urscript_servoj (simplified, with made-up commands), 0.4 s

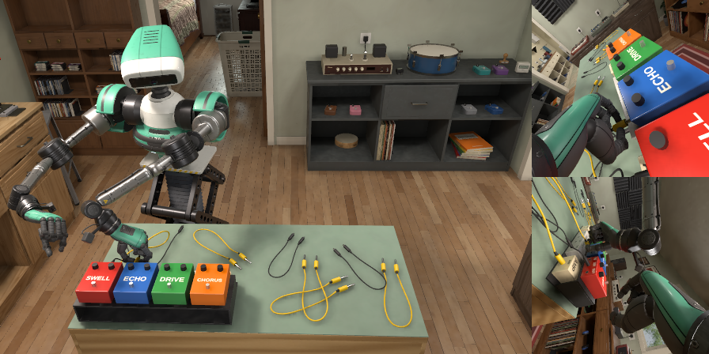R joints 74 27 -59 59 123 -45 -106, 700 -36 167, 64 43 -64, -17 89 42, 16, tips 15 25 124, 15 68 125, 7 43 74, -10 40 66, -21 39 60. L joints 100 3 -115 40 87 -105 140, 611 165 77, 3 1 -100, 29 -96 0, 1, tips 17 -35 106, 18 -57 108, 6 -45 63, -10 -43 55, -22 -42 51. Torso joints 261. Base. Camera 1449 837 992, -81 -25 -53, -27 96 -3
right: servoj([1.2915, 0.4693, -1.0233, 1.0379, 2.1501, -0.7846, -1.8421])
right: rq_move(213)
right: set_thumb([0.015, 0.025, 0.124])
right: set_index([0.015, 0.068, 0.125])
right: set_middle([0.007, 0.043, 0.074])
right: set_ring([-0.010, 0.040, 0.066])
right: set_little([-0.021, 0.039, 0.060])
left: servoj([1.7502, 0.0577, -2.0079, 0.6900, 1.5154, -1.8352, 2.4349])
left: rq_move(251)
left: set_thumb([0.017, -0.035, 0.106])
left: set_index([0.018, -0.057, 0.108])
left: set_middle([0.006, -0.045, 0.063])
left: set_ring([-0.010, -0.043, 0.055])
left: set_little([-0.022, -0.042, 0.051])
set_torso([0.261])
set_base([0.000, 0.000, 0.0000])

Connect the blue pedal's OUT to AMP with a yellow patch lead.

right: servoj([1.2937, 0.4586, -1.0220, 1.0198, 2.1517, -0.7898, -1.8496])
right: rq_move(212)
left: servoj([1.6555, -0.1341, -2.0297, 0.2570, 1.4755, -1.8092, 2.2101])
left: rq_move(255)
left: set_thumb([0.020, -0.050, 0.097])
left: set_index([0.022, -0.043, 0.099])
left: set_ring([-0.010, -0.043, 0.056])
left: set_little([-0.021, -0.042, 0.051])
set_base([0.000, 0.000, 0.0002])
